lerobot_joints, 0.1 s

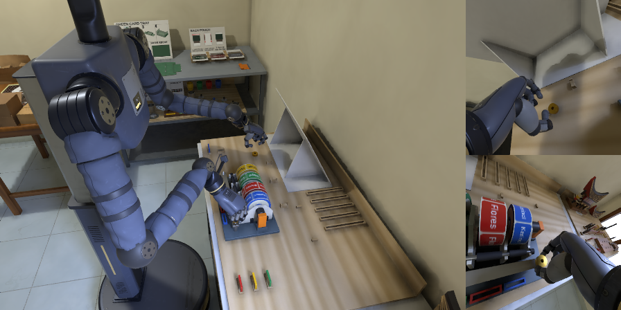R joints 12 25 -59 111 -14 -95 88, 398 -118 87, 0 0 -100, 86 -50 0, 12, tips 15 28 124, 15 64 125, 6 45 63, -10 43 56, -21 41 51. L joints 6 31 -20 95 5 -62 46, 515 314 68, 0 0 -100, -94 -34 0, 16, tips 17 -25 106, 17 -68 107, 6 -44 74, -10 -41 66, -21 -39 59. Torso joints 848. Base. Camera 358 -786 891, 4 78 -62, 100 -5 -1
{"right_j1.pos": 12.3, "right_j2.pos": 24.8, "right_j3.pos": -58.9, "right_j4.pos": 111.2, "right_j5.pos": -13.9, "right_j6.pos": -95.4, "right_j7.pos": 88.4, "right_grip.pos": 12, "right_thumb_x.pos": 15.5, "right_thumb_y.pos": 27.9, "right_thumb_z.pos": 123.9, "right_index_x.pos": 15.4, "right_index_y.pos": 64.2, "right_index_z.pos": 125.5, "right_middle_x.pos": 6.4, "right_middle_y.pos": 45.0, "right_middle_z.pos": 62.8, "right_ring_x.pos": -10.0, "right_ring_y.pos": 42.6, "right_ring_z.pos": 55.9, "right_little_x.pos": -21.5, "right_little_y.pos": 41.5, "right_little_z.pos": 50.8, "left_j1.pos": 5.8, "left_j2.pos": 31.0, "left_j3.pos": -20.4, "left_j4.pos": 94.6, "left_j5.pos": 5.4, "left_j6.pos": -61.7, "left_j7.pos": 46.3, "left_grip.pos": 16, "left_thumb_x.pos": 17.0, "left_thumb_y.pos": -25.3, "left_thumb_z.pos": 106.5, "left_index_x.pos": 17.1, "left_index_y.pos": -68.1, "left_index_z.pos": 107.4, "left_middle_x.pos": 6.2, "left_middle_y.pos": -43.8, "left_middle_z.pos": 73.9, "left_ring_x.pos": -9.8, "left_ring_y.pos": -40.6, "left_ring_z.pos": 66.1, "left_little_x.pos": -21.4, "left_little_y.pos": -39.3, "left_little_z.pos": 59.3, "t1.pos": 847.6, "forward.pos": 0.0, "left.pos": 0.0, "turn_left.pos": 0.0}

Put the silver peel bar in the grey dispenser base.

{"right_j1.pos": 12.3, "right_j2.pos": 24.8, "right_j3.pos": -58.9, "right_j4.pos": 110.9, "right_j5.pos": -13.9, "right_j6.pos": -95.1, "right_j7.pos": 88.5, "right_grip.pos": 0, "right_thumb_x.pos": 17.3, "right_thumb_y.pos": 39.6, "right_thumb_z.pos": 120.9, "right_index_x.pos": 16.9, "right_index_y.pos": 52.3, "right_index_z.pos": 121.7, "right_middle_x.pos": 6.3, "right_middle_y.pos": 45.1, "right_middle_z.pos": 62.9, "right_ring_x.pos": -10.0, "right_ring_y.pos": 42.7, "right_ring_z.pos": 55.9, "right_little_x.pos": -21.0, "right_little_y.pos": 40.6, "right_little_z.pos": 51.3, "left_j1.pos": 5.8, "left_j2.pos": 31.0, "left_j3.pos": -20.4, "left_j4.pos": 94.6, "left_j5.pos": 5.4, "left_j6.pos": -61.6, "left_j7.pos": 46.3, "left_grip.pos": 16, "left_thumb_x.pos": 17.0, "left_thumb_y.pos": -25.2, "left_thumb_z.pos": 106.5, "left_index_x.pos": 16.8, "left_index_y.pos": -68.4, "left_index_z.pos": 107.6, "left_middle_x.pos": 6.2, "left_middle_y.pos": -43.9, "left_middle_z.pos": 73.3, "left_ring_x.pos": -9.8, "left_ring_y.pos": -40.6, "left_ring_z.pos": 66.1, "left_little_x.pos": -21.2, "left_little_y.pos": -39.4, "left_little_z.pos": 59.3, "t1.pos": 847.6, "forward.pos": 0.0, "left.pos": 0.0, "turn_left.pos": 0.0}
